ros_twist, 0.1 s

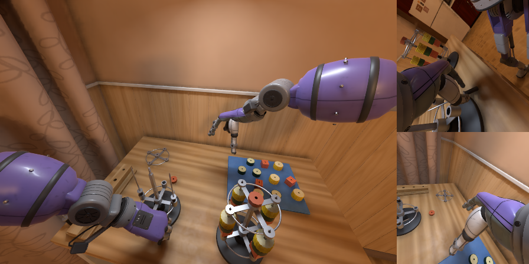R 509 -81 223, -14 22 -97, 85 52 0, 96, tips 15 -12 123, 24 104 125, 6 106 125, -10 40 66. L 301 114 43, 30 -9 -95, 28 96 0, 10, tips 15 -29 124, 15 -65 125, 6 -44 74, -10 -40 66. Base. Camera 115 0 534, 82 0 -57, 0 -100 0

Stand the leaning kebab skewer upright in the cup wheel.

right_twist: {linear: {x: 0.000, y: 0.000, z: 0.000}, angular: {x: 0.00, y: 0.00, z: 0.00}}
right_gripper: {position: 0.096}
right_thumb: {thumb_x: 0.000, thumb_y: 0.000, thumb_z: 0.000}
right_index: {index_x: 0.000, index_y: 0.000, index_z: 0.000}
right_middle: {middle_x: 0.000, middle_y: 0.000, middle_z: 0.000}
right_ring: {ring_x: 0.000, ring_y: 0.000, ring_z: 0.000}
left_twist: {linear: {x: 0.008, y: -0.005, z: -0.021}, angular: {x: 0.00, y: 0.00, z: 0.04}}
left_gripper: {position: 0.010}
left_thumb: {thumb_x: 0.000, thumb_y: 0.000, thumb_z: 0.000}
left_index: {index_x: 0.000, index_y: 0.000, index_z: 0.000}
left_middle: {middle_x: 0.000, middle_y: 0.000, middle_z: 0.000}
left_ring: {ring_x: 0.000, ring_y: 0.000, ring_z: 0.000}
cmd_vel: {linear: {x: 0.000, y: 0.000}, angular: {z: 0.00}}
